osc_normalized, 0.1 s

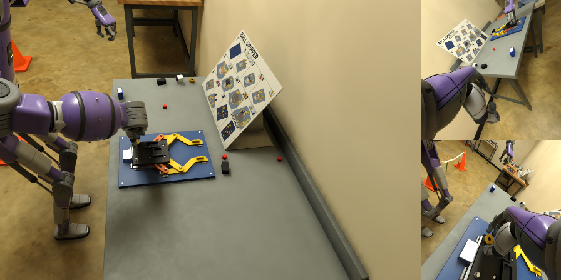R 423 -303 899, 0 0 -100, 6 100 0, 29, tips 15 25 124, 24 69 125, 6 69 125, -10 40 66. L 326 310 957, -1 0 -100, -70 72 1, 17, tips 17 -25 107, 17 -69 108, 6 -44 74, -10 -40 66. Base. Camera 454 -982 1575, 23 68 -70, 97 -22 10

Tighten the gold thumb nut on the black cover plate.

[0.001, 0.003, 0.002, 0.004, 0.001, 0.342, 0.39, 0.000, 0.000, 0.000, 0.000, 0.000, 0.000, 0.000, 0.000, 0.000, 0.000, 0.000, 0.000, 0.000, 0.000, 0.000, 0.000, 0.000, 0.000, 0.65, 0.000, 0.000, 0.000, 0.000, 0.000, 0.000, 0.000, 0.000, 0.000, 0.000, 0.000, 0.000, 0.000, 0.000, 0.000]
